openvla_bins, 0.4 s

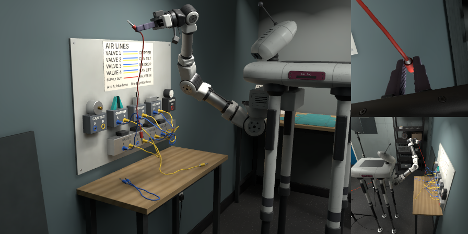R -145 -346 1357, -90 33 -29, 36 19 -91, 14. Base. Camera 1491, 0 -98 -19

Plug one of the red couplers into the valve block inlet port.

139 87 113 121 131 147 0 128 128 128
